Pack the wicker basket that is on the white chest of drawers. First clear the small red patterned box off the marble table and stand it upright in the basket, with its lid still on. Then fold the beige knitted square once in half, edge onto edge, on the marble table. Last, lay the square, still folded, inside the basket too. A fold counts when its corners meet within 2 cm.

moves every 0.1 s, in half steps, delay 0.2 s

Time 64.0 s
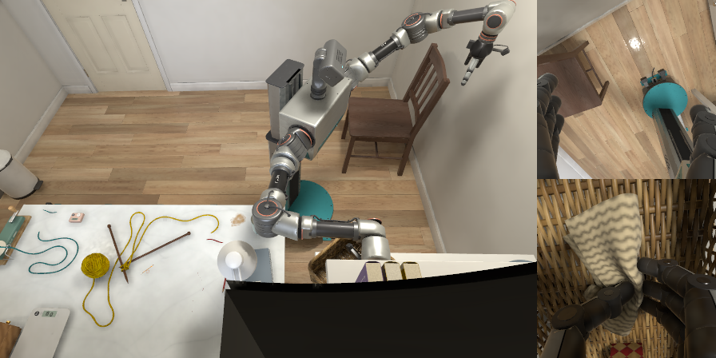C554 R565778337500600499580501561005t500499640i523519646m500521643r477519646e487725372 L705716538500600500445500416126t500576645i523426647m500426647r477426647e658696595

hold
Rt500487504m500497504
Rt500468505i500505500m500503504r500505500
Rt500458504i500511501m500510504r500511501
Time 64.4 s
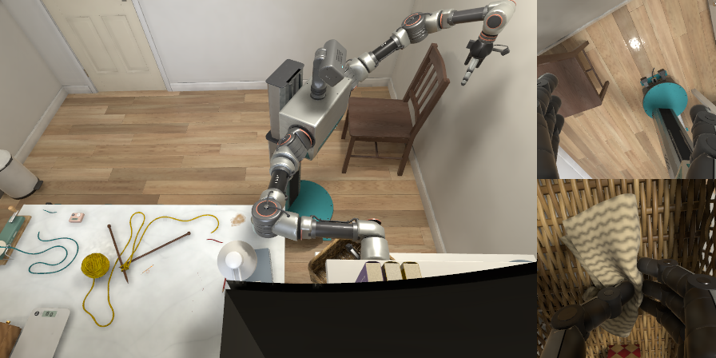C554 R565778337501600499580500561005t500499640i523519646m500522643r477519646e486726372 L705716538500600500445500416126t500576645i523426647m500426647r477426647e658696595

Rt500460500i500512500m500512501r500512500
Rt500470498m500508500r500508500
Rt500481497i500504500m500503499
Rt500503500
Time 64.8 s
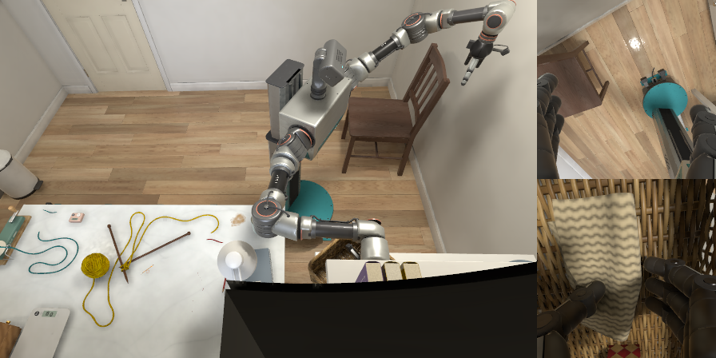C554 R565778337501600499580500561054t500459644i523529647m500530648r477530647e486726372 L705716538500600500445500416126t500576645i523426647m500426647r477426647e658696595

Rt500514501
Rt500516502
Rt500512501
hold
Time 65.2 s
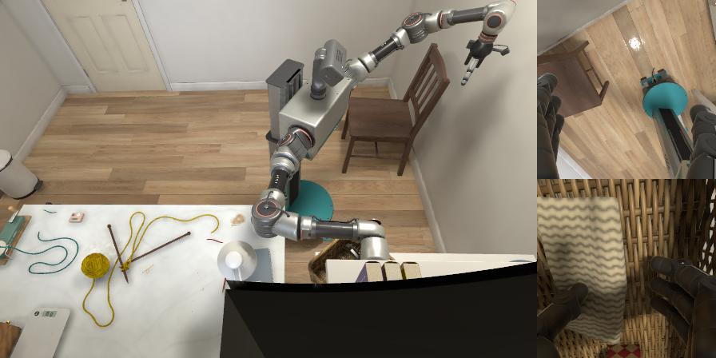C554 R565778337501600499580500561057t500457644i523532647m500532647r477532646e486726372 L705716538500600500445500416126t500576645i523426647m500426647r477426647e658696595

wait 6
Rt500501500
hold
hold
R500486500
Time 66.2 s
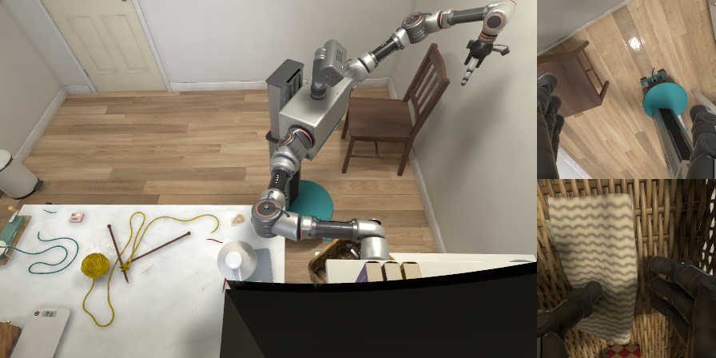C554 R565778337501600499580500561048t500466645i523532647m500532647r477532646e486726372 L705716538500600500445500416126t500576645i523426647m500426647r477426647e658696595

R500466500
R497444501
R494428501
R483416504e496474507
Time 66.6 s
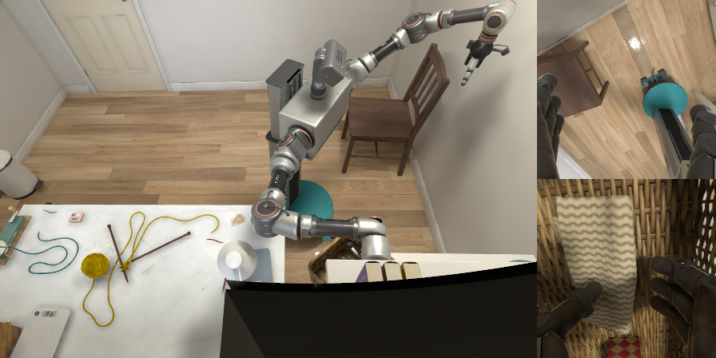C554 R565771337501600499579500561048t500466645i523532647m500532647r477532646e487724373 L705716538500600500445500416126t500576645i523426647m500426647r477426647e658696595

R472410511498502499500e488474509
R462410524495502497500
R456416534493500496500
R459432533493500496500
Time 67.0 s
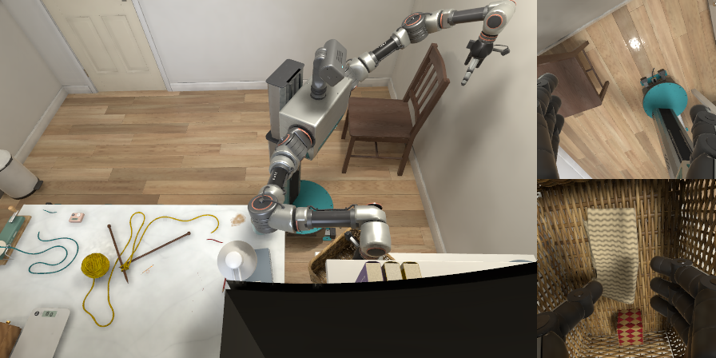C554 R560752340502600497580500560048t500466645i523532647m500532647r477532646e483720374 L705717538500600500445500416126t500576645i523426647m500426647r477426647e658696595

R468450525495500497500
R485474512
hold
R500502500
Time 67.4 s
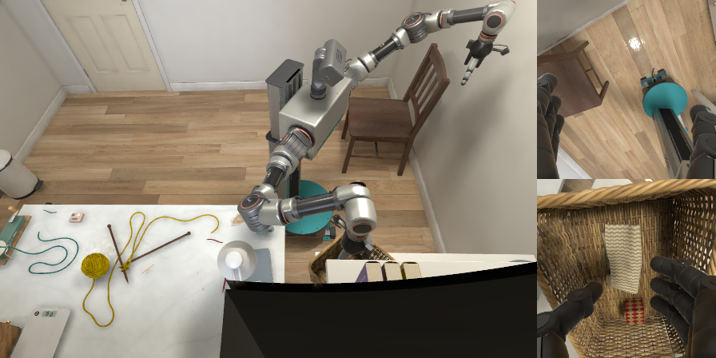C554 R553741345506600493580500560048t500466645i523532647m500532647r477532646e478721376 L705716538500600500445500416126t500576645i523426647m500426647r477426647e658696595

hold
R500500500500502500500t500497500i500503500m500503500r500503500
R500500496500514500500t500492500i500508500m500509500r500509500
R501502491499528497500t500486500i500514500m500514500r500514500
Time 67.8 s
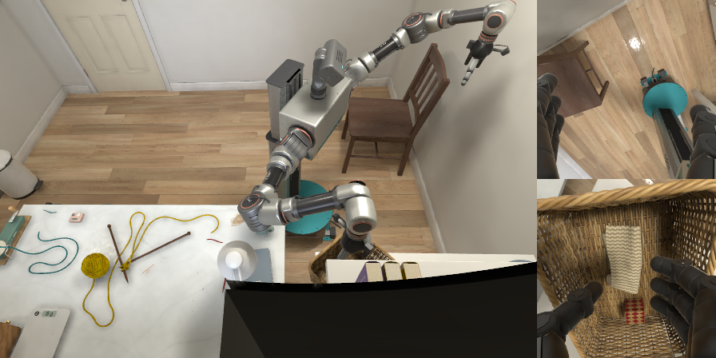C554 R553741345505600493580500560049t500466645i523532647m500532647r477532646e478721376 L705716538500600500445500416126t500576645i523426647m500426647r477426647e658696595

R501504487500542496500t500483500i500517500m500517500r500517500
R500504484500554496500t500481500i500518500m500518500r500518500
R500504481500558496500e502494501
R500504481500558496500e498492503
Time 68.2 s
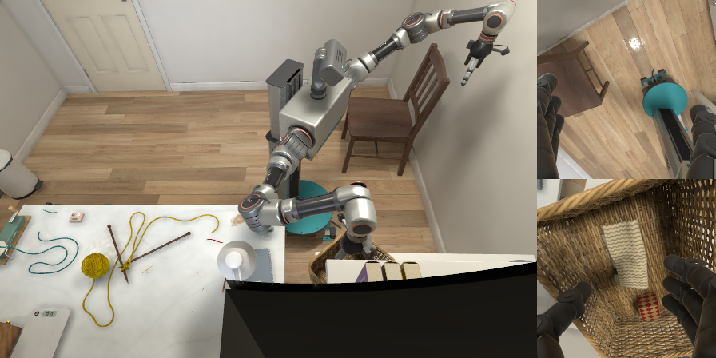C554 R553742342505600492594498533083t500450645i523550647m500550647r477550647e478721376 L705716538500600500445500416126t500576645i523426647m500426647r477426647e658696595

R502504482499558494500
R502504482499558494500
R500504481500556496500
R500504481500556496500
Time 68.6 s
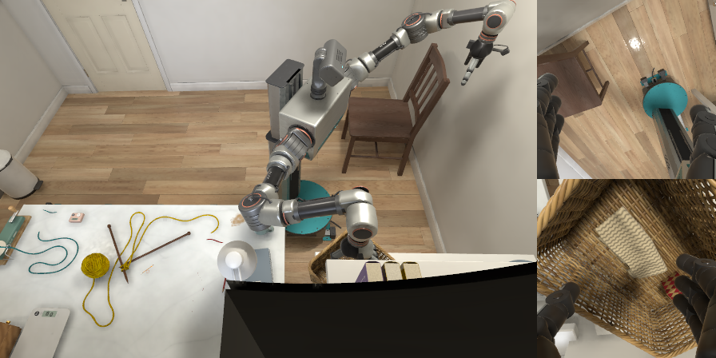C554 R553743338505599490599494489097t500442645i523557647m500557647r477557647e479720376 L705716538500600500445500416126t500576645i523426647m500426647r477426647e658696595

R502504482500556496500
R502504482499556494500
R502504482499558494500e504492500
R500506481500558496500
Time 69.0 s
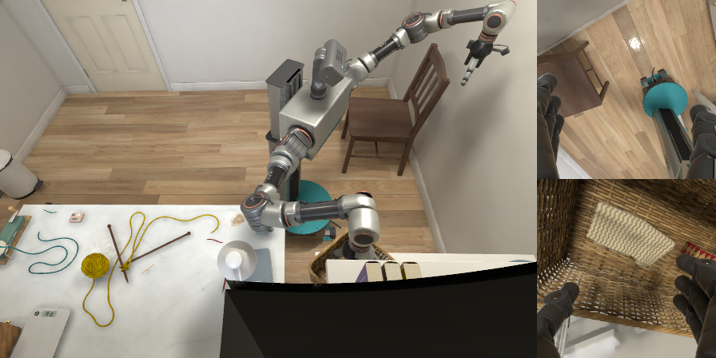C554 R553744334504599488586491449098t500442645i523557647m500557647r477557647e480720375 L705716538500600500445500416126t500576645i523426647m500426647r477426647e658696595

R499512483500550496500
R498524485502542497500
R493544484506524499500
R489564484509508501500
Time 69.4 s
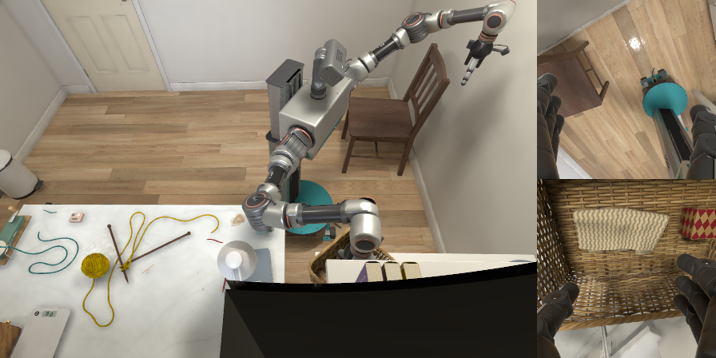C554 R553747330502599488559489420098t500442645i523557647m500557647r477557647e481720375 L705716538500600500445500416126t500576645i523426647m500426647r477426647e658695595

R488572488510502499500
R491570492508500498500
R495566497e488518500
R498562499503500499500
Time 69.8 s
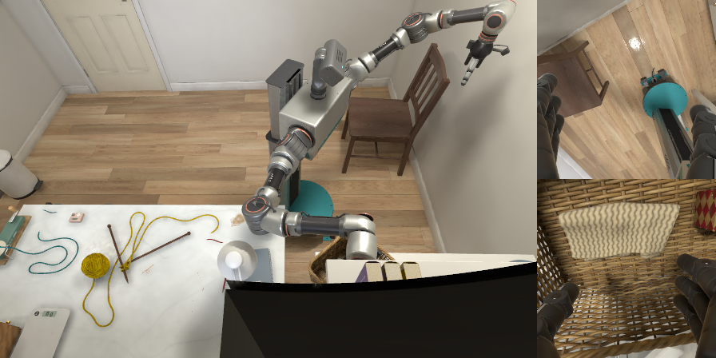C554 R551761328502600495556495417098t500442645i523557647m500557647r477557647e479725374 L705716538500600500445500416126t500576645i523426647m500426647r477426647e658696595

R500550500503500499500
R500536500503500499500
R500520500
hold
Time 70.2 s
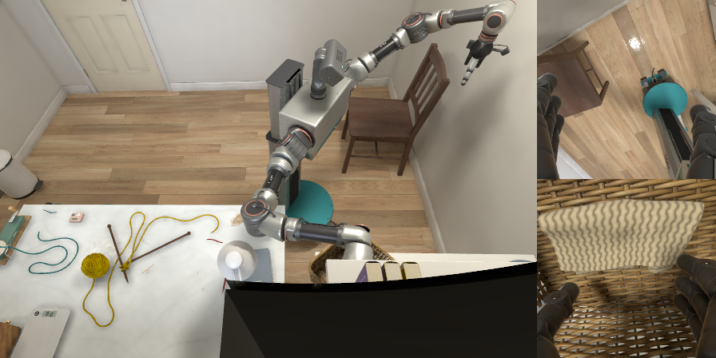C554 R551772328502600497556497417098t500442645i523557647m500557647r477557647e478728374 L705716538500600500445500416126t500576645i523426647m500426647r477426647e658696595

hold
hold
R500506500
R501514498500498500500
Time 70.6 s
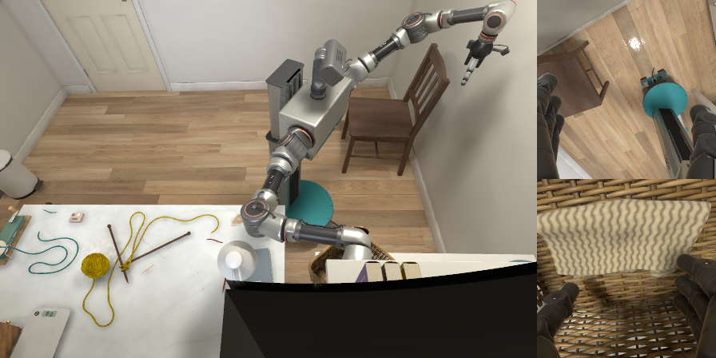C554 R551773328502600497556496417098t500442645i523557647m500557647r477557647e478729374 L705716538500600500445500416126t500576645i523426647m500426647r477426647e658696595

R500520500498498499500
R500522500
R500520500498500499500
R500516500
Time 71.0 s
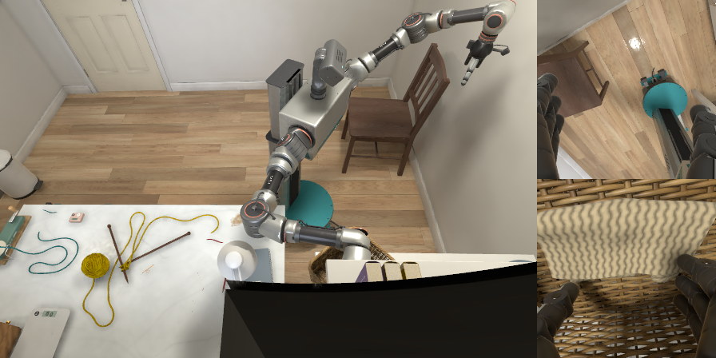C554 R551777328502600496557496418098t500442645i523557647m500557647r477557647e477730374 L705716538500600500445500416126t500576645i523426647m500426647r477426647e658696595

R500510500498500499500
hold
hold
R498502503t500498500i500502500m500502500r500502500
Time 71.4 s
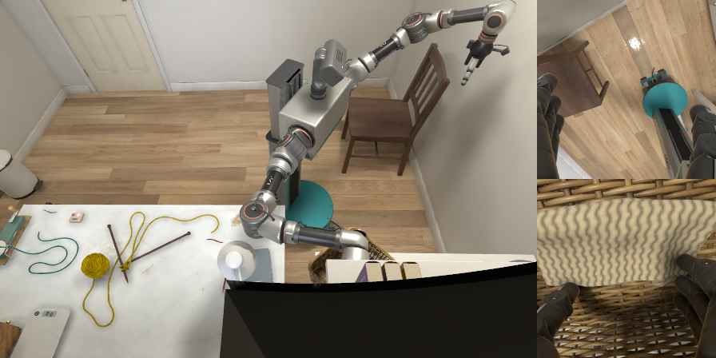C554 R551779328503600495557495418098t500441645i523557647m500557647r477557647e476731375 L705716538500600500445500416126t500576645i523426647m500426647r477426647e658696595

R497502505t500491500i500508500m500508500r500508500
R496502507t500486500i500511500m500511500r500511500
R495502509t500485499
R495504509t500489498
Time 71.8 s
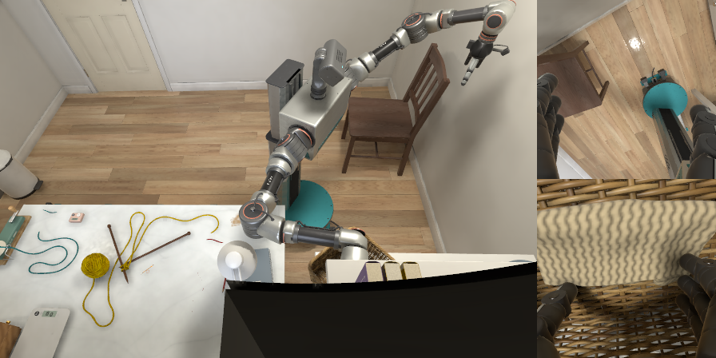C554 R550779329503600496557495418116t500433645i523566647m500566647r477566647e475732375 L705716538500600500445500416126t500576645i523426647m500426647r477426647e658696595

R494504506t500495498
hold
hold
Rt500499500
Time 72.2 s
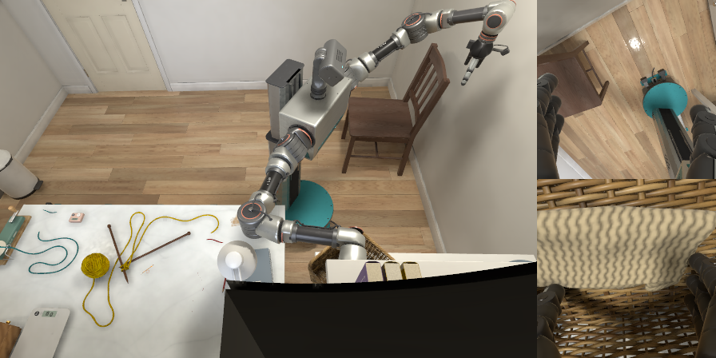C554 R549779330503600496557495418125t500426644i523568647m500569647r477568647e474733375 L705716538500600500445500416126t500576645i523426647m500426647r477426647e658696595

Rt500501501
R500500500
R500490500t500502501
R500480500t500503501
R504472500t500503501
R510468499t500503501
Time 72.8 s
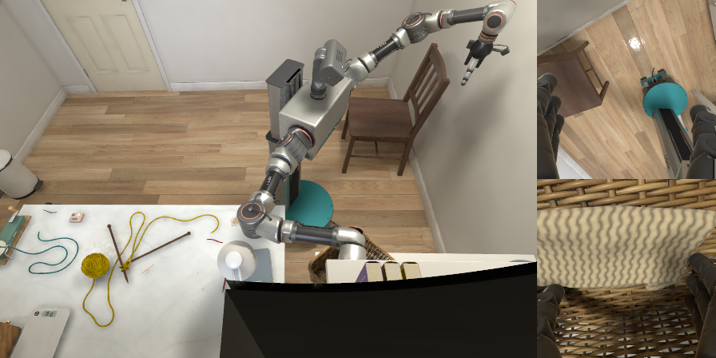C554 R549778330503600496557495418124t500427644i523568647m500569647r477568647e474733375 L705716538500600500445500416126t500576645i523426647m500426647r477426647e658696595

R514470499
R517476499
R512488500
R504496500
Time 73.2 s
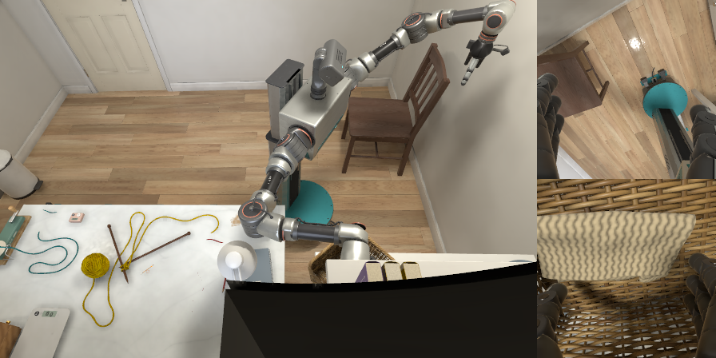C554 R552771330503600495557494418122t500429645i523568647m500569647r477568647e477729375 L705716538500600500445500416126t500576645i523426647m500426647r477426647e658696595

hold
hold
R493502503512500507500t500502500i500498500m500498500r500497500
R489506507522500514500t500508500i500492500m500493500r500492500
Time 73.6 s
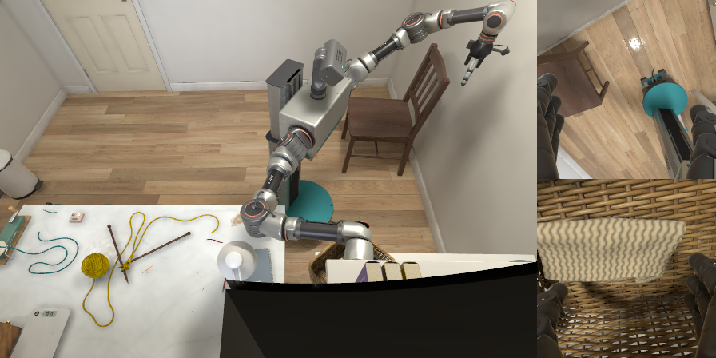C554 R553770330503600495557494418121t500430645i523568647m500569647r477568647e478729374 L705716538500600500445500416126t500576645i523426647m500426647r477426647e658696595

R489510510522500514500t500511500i500489500m500489500r500488500
R491514506516500512500t500510500i500490500m500490500r500495500
R493518503509500508500i500496500m500497500r500496500
R499520502t500501500i500501500m500501500r500499500
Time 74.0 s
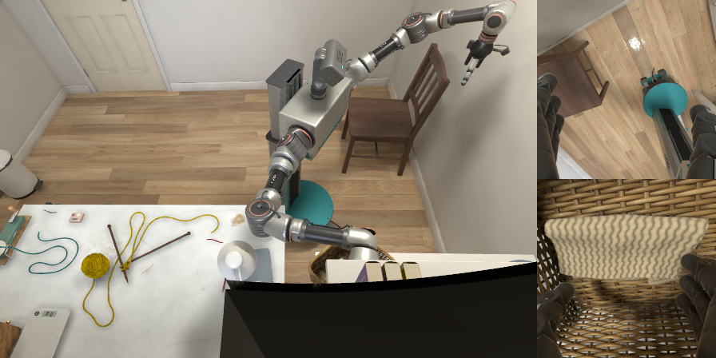C554 R550772332494599510556512418101t500440645i523558647m500558647r477558647e483726373 L705717538500600500445500416126t500576645i523426647m500426647r477426647e658696595

R500520500t500498500i500498500m500499500r500496500
R500518500i500498500m500499500r500498500
Rt500500499i500501500m500501500r500499500
R500504500t500507500i500498500m500498500r500497500
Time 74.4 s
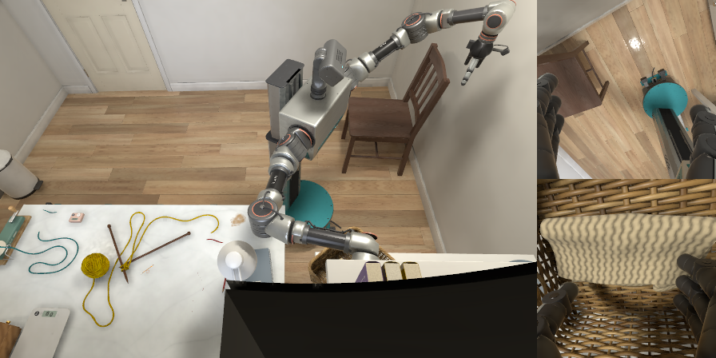C554 R550777332492599511556514419100t500440646i523556647m500557647r477556647e483727373 L705716538500600500445500416126t500576645i523426647m500426647r477426647e658696595

Rt500502500i500499500m500499500r500499500
Rt500503500r500498500
Rt500508500i500496500m500496500r500496500
Rt500501500i500499500m500500499r500499500
R503502495t500498500i500501500m500499500r500502500
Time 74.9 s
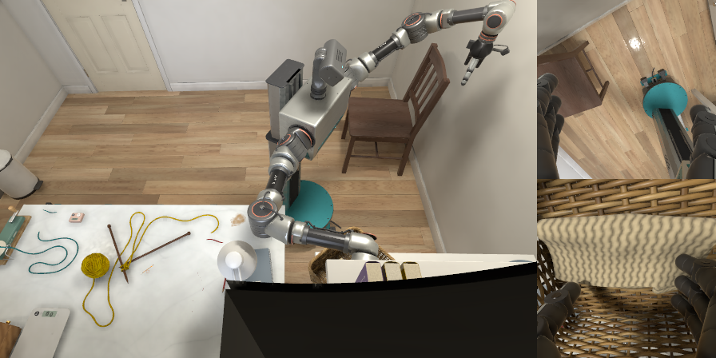C554 R550777332493599511556513419094t500445645i523555647m500556647r477553647e483727373 L705716538500600500445500416126t500576645i523426647m500426647r477426647e658696595

R508502491i500501500
R513502487
R514502485i500501500
R513502482
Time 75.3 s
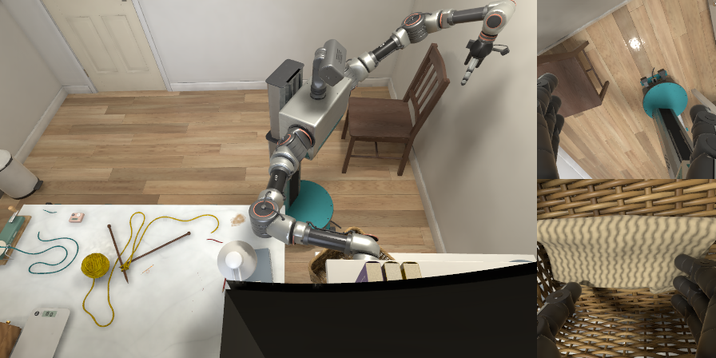C554 R551777330492599511556514419094t500443645i523555647m500555647r477555647e485726372 L705716538500600500445500416126t500576645i523426647m500426647r477426647e658696595

R513502482i500502500
R512502484
R510502487
R506502494
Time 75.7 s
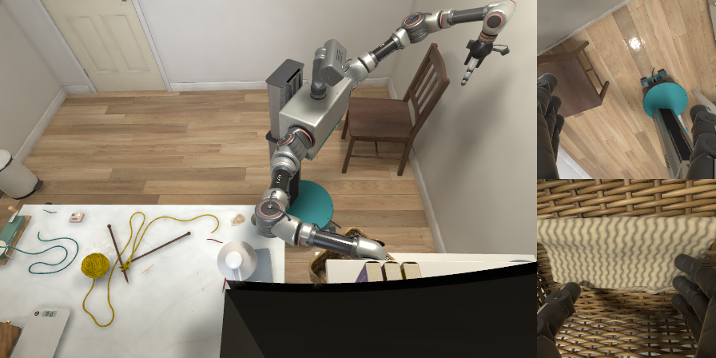C554 R554777327492599511556514419094t500443645i523555647m500555647r477555647e490724372 L705716538500600500445500416126t500576645i523426647m500426647r477426647e658696595

Rm500501500
Rm500502499
Ri500502500
R501500498
R501488498
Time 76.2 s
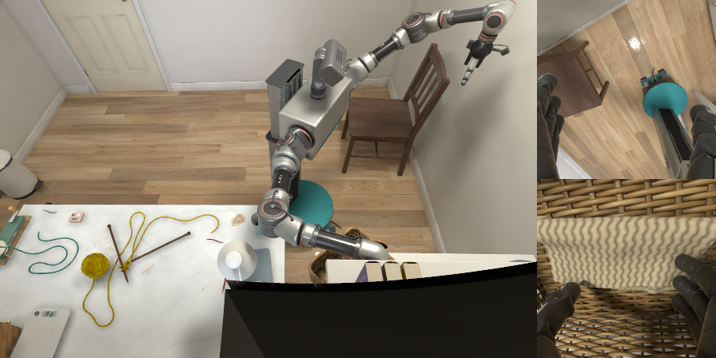C554 R555777326493599511556513418095t500443645i523555647m500556646r477555647e491724371 L705716538500600500445500416126t500576645i523426647m500426647r477426647e658696595

R500472500
R498456503498498499500m500500501
R494444506493498496500i500499500m500499501
R487438513486496492500
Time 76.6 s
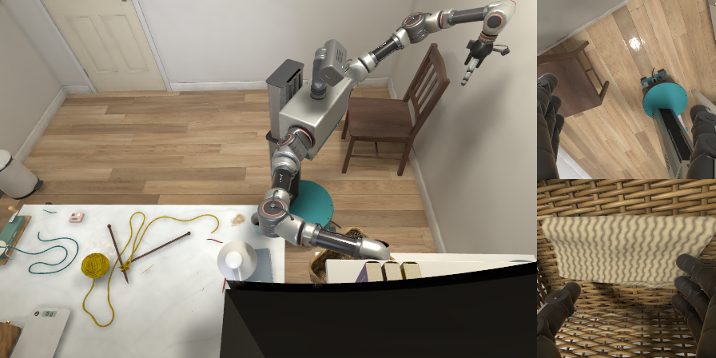C554 R555770326493599510557512419096t500443645i523557647m500557646r477555647e491723372 L705716538500600500445500416126t500576645i523426647m500426647r477426647e658696595

R482434517481494489500m500499500
R478422521482494491500e457498513
R478414521486498496500e475488510
R484424518488500500500e489484507
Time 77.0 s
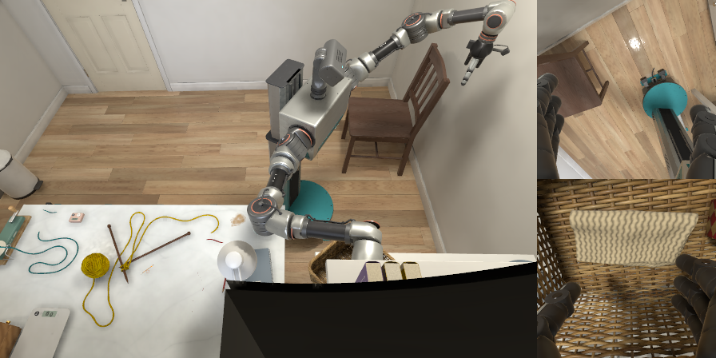C554 R551756329500600498560499420095t500443645i523556647m500555647r477555647e482723374 L705716538500600500445500416126t500576645i523426647m500426647r477426647e658696595

R489442514492500502500
R493468507
hold
hold
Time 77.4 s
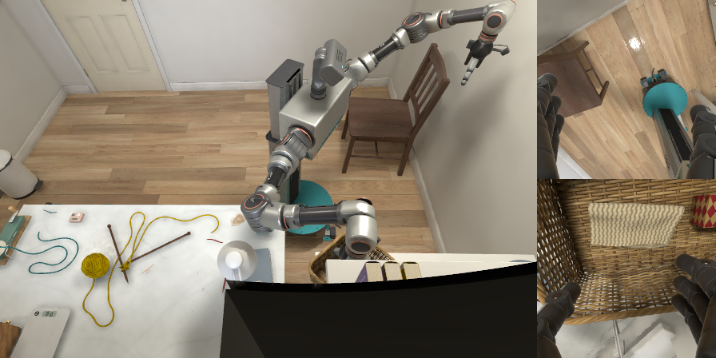C554 R549743332500600491560493421095t500443645i523556647m500555647r477555647e480721375 L705716538500600500445500416126t500576645i523426647m500426647r477426647e658696595

hold
R504498512t500497500i500503500m500503500r500504500
R508492526497500501500t500492500i500507500m500508500r500508500
R513484548496500500500m500507500
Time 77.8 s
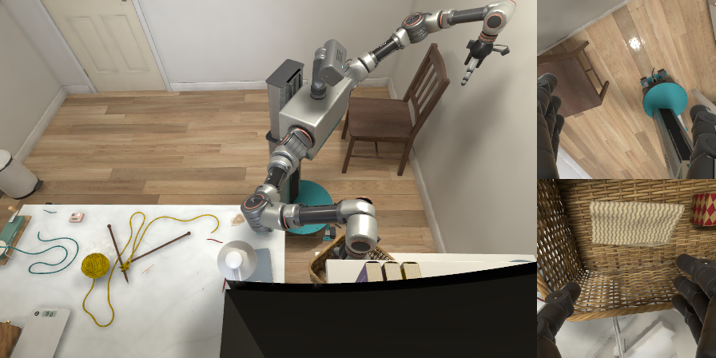C554 R549743333500600492560494420096t500443645i523556647m500556647r477556647e480720375 L705716538500600500445500416126t500576645i523426647m500426647r477426647e658695595

R518480570494500499500
R523480585493500500500
R527484594494500501500
R528490599497500501500e501478506
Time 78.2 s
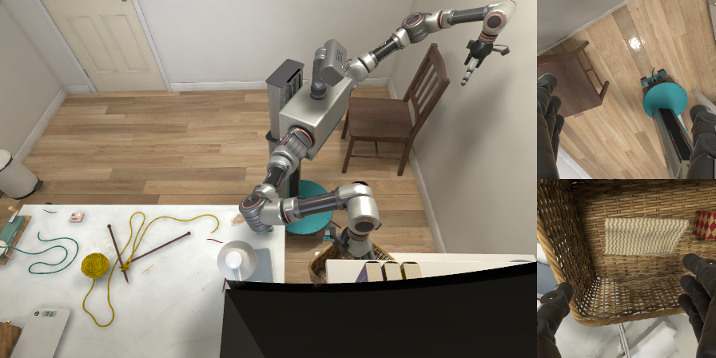C554 R552740347500599487560489421109t500436645i523562647m500563647r477563647e479720376 L705716538500600500445500416126t500576645i523426647m500426647r477426647e658695595

R528496599e503474507
R527498598500500500500e511474505
R527500598500500500500e516470505
R525500593500500500500
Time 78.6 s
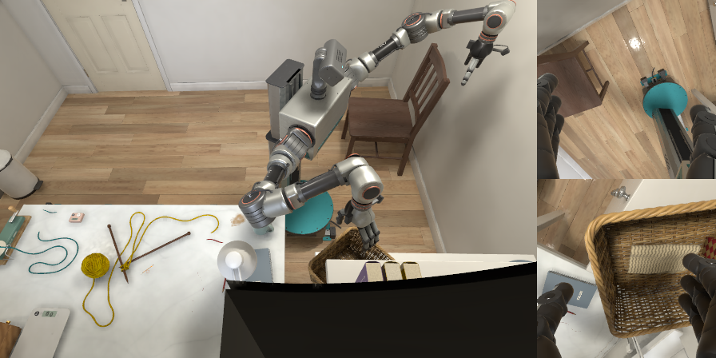C554 R559738371499599483560487421110t500435645i523563647m500563647r477563647e480715377 L705716538500600500445500416126t500576645i523426647m500426647r477426647e658696595

R523500585
R516500562
R510500537
R505502515
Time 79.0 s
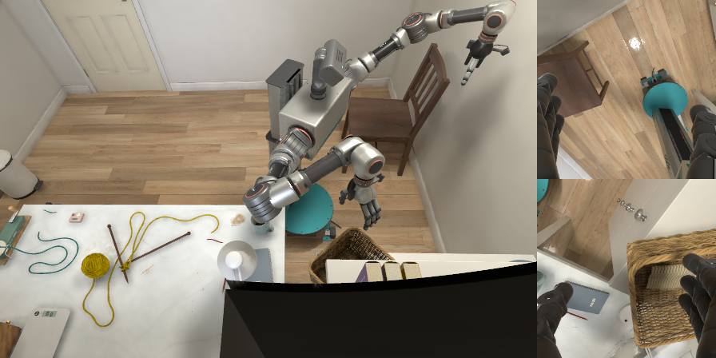C554 R563738386499598482560486421110t500435645i523563647m500563647r477563647e484709378 L705716538500600500445500416126t500576645i523426647m500426647r477426647e658696595

hold
R500500500500500500500
hold
hold
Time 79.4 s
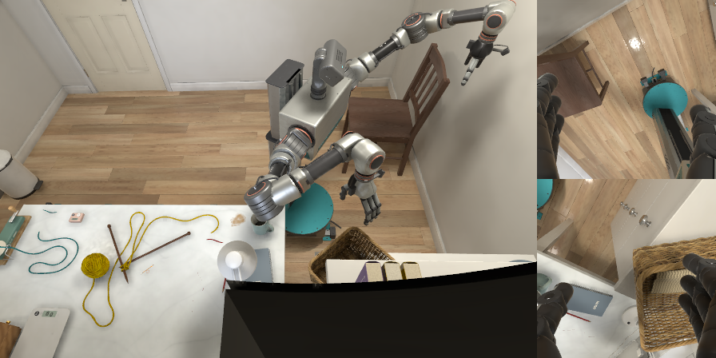C554 R563739388499599483560487421110t500435645i523563647m500563647r477563647e485708378 L705716538500600500445500416126t500576645i523426647m500426647r477426647e658696595

hold
hold
R500500500
hold
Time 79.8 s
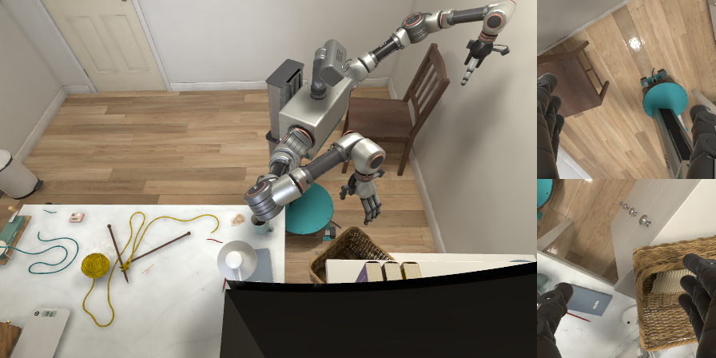C554 R563738388499598483560487421110t500435645i523563647m500563647r477563647e485708378 L705716538500600500445500416126t500576645i523426647m500426647r477426647e658696595

hold
hold
hold
hold
